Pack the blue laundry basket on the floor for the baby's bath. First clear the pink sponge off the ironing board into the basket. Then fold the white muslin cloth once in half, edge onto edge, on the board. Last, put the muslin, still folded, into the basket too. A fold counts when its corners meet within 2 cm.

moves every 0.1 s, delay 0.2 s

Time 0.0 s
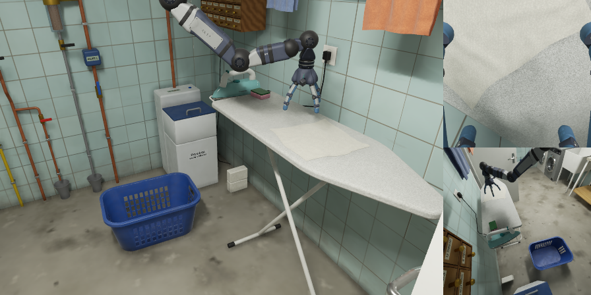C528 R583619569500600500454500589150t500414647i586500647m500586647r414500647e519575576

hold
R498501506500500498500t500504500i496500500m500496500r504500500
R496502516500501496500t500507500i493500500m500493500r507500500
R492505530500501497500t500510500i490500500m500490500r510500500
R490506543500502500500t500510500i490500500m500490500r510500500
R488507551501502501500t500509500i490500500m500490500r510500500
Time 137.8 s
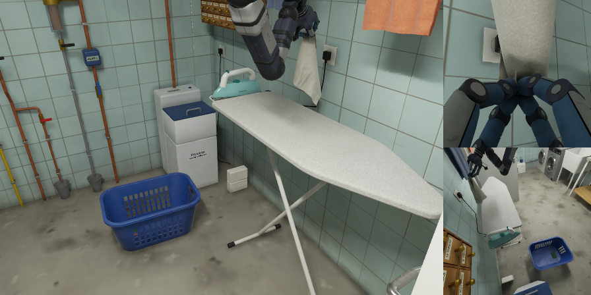C528 R594555610546562563468445577005t500490647i511500647m500511647r491501647e546575544

hold
hold
R480500508502498503500
R459500515504496506500
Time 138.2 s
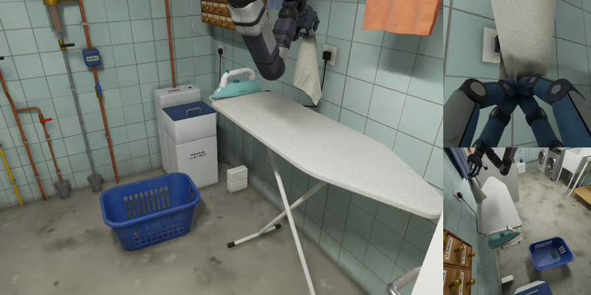C528 R594555610546562563468445577005t500490647i511500647m500511647r491501647e546575544

R449500518504495507500
R450500518504495507500
R449500518504494507500
R449500517503494508500
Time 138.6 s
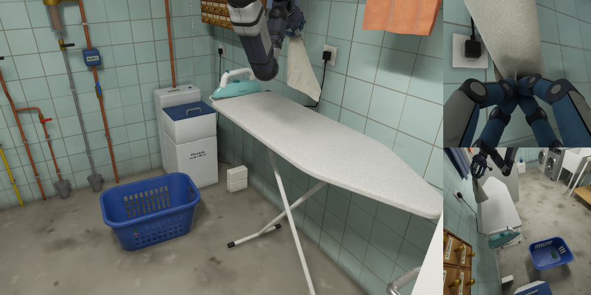C528 R575555618536562570469438572005t500490647i511500647m500511647r491501646e538576547

R449500516503494508500
R450500514503494508500
R455501509502495507500
R461500506502495506500
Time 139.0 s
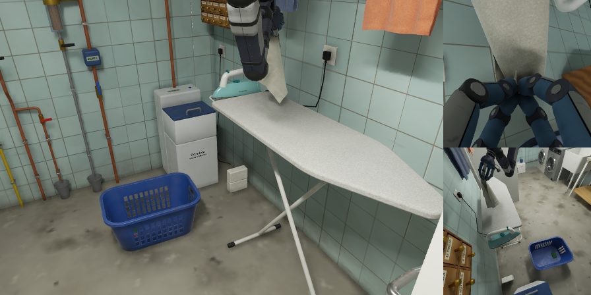C528 R552555625523562575470431566005t500490647i511500647m500511647r491501646e530576549

R465500504501495506500i479500488
R467500503501496506500
R468500502501496505500
R468501501501496505500
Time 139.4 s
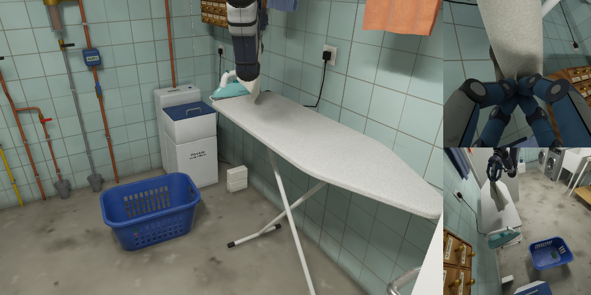C528 R536555627513562577472428563005t500490647i510500647m500511647r491501646e524577550

R468500500500497505500
R468500499500497505500
R468500498500496506500
R468501497500496506500
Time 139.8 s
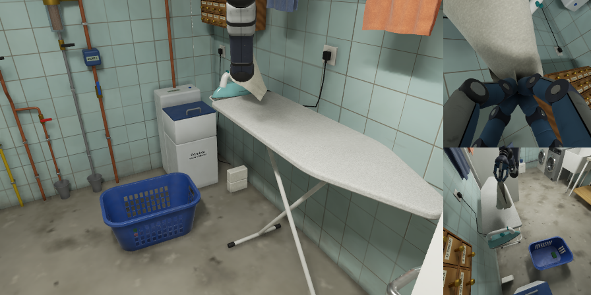C528 R522555627505562578475425561005t500490647i510500647m500511647r491501646e518577550

R468500497500496505500
R468500497500496505500
R468500498500496506500
R468500498500496506500
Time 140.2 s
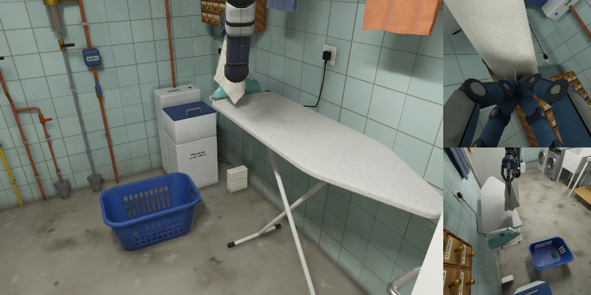C528 R508556626496562578477423560005t500490647i510500647m500511647r491501646e513578549

R468500497500496505500
R470500497499497505500
R481500498499498503500
R493500500
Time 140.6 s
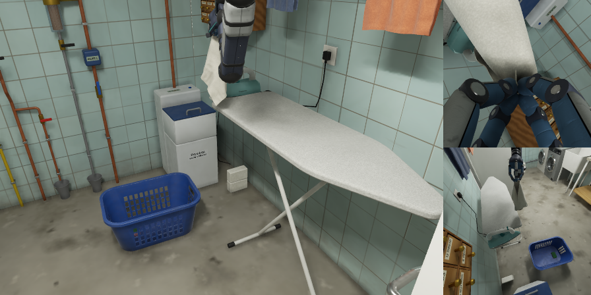C528 R495556624487562577480422560005t500490647i510500647m500511647r491501646e508578549

hold
R500500500
hold
hold
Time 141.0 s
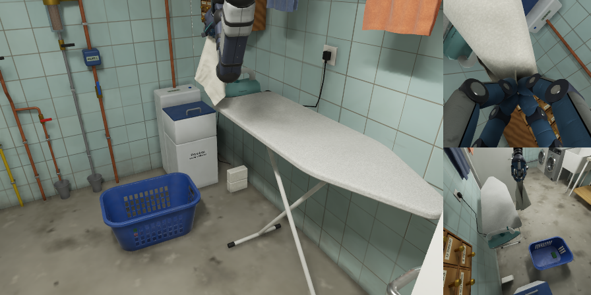C528 R493556624486562577481422560005t500490647i510500647m500511647r491501646e507578549

hold
hold
hold
hold
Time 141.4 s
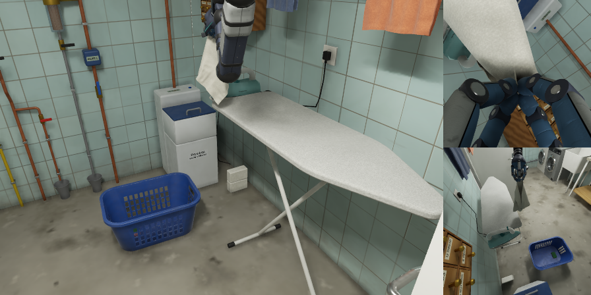C528 R493556624486562577481422560005t500490647i510500647m500511647r491501646e507578549

hold
hold
hold
hold
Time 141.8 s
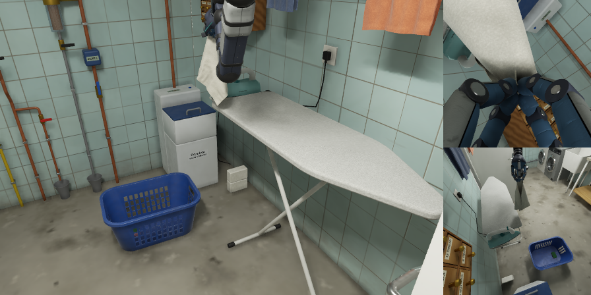C528 R493556624486562577481422560005t500490647i510500647m500511647r491501646e507578549

hold
hold
hold
hold
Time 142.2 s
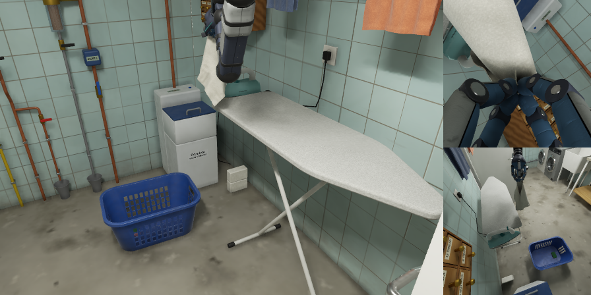C528 R493556624486562577481422560005t500490647i510500647m500511647r491501646e507578549

hold
hold
hold
hold
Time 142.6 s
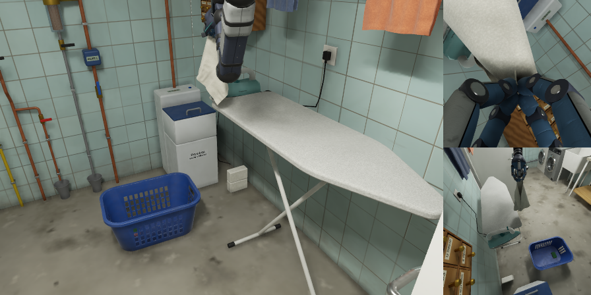C528 R493556624486562577481422560005t500490647i510500647m500511647r491501646e507578549

hold
hold
hold
hold
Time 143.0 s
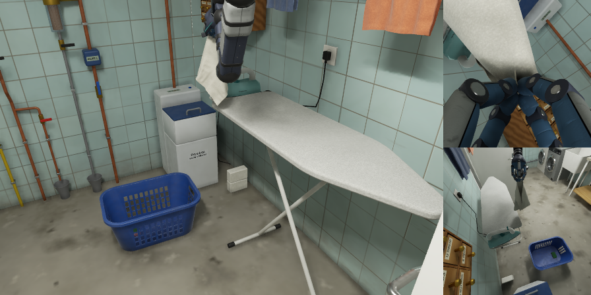C528 R493556624486562577481422560005t500490647i510500647m500511647r491501646e507578549

hold
hold
hold
hold
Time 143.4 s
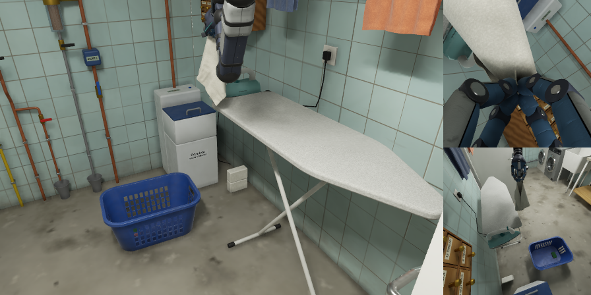C528 R493556624486562577481422560005t500490647i510500647m500511647r491501646e507578549

hold
hold
hold
hold
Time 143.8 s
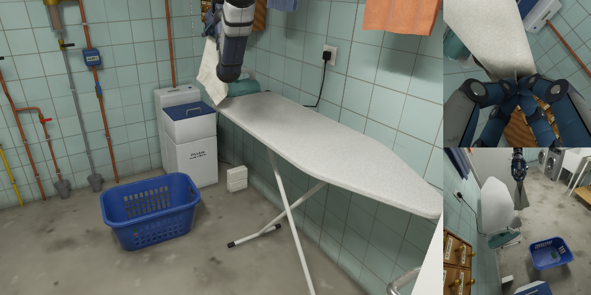C528 R493556624486562577481422560005t500490647i510500647m500511647r491501646e507578549

hold
hold
hold
hold
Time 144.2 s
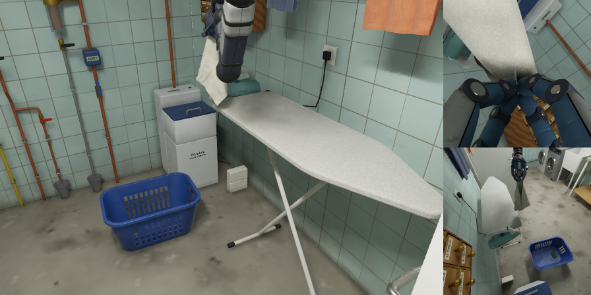C528 R493556624486562577481422560005t500490647i510500647m500511647r491501646e507578549

hold
hold
hold
hold
